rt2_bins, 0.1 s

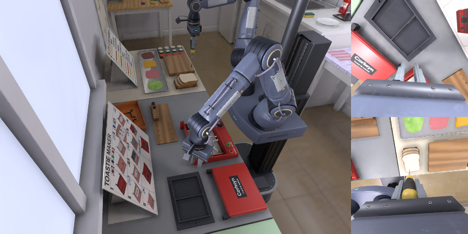R 320 -353 1110, 0 0 -100, 0 -100 0, 29. L 478 339 930, 0 -1 -100, 68 -73 1, 22. Base. Camera 662 840 1691, -14 -71 -69, -98 20 -1

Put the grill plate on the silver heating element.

0 128 128 128 128 128 128 254 131 135 128 130 128 114 204 128 128 128
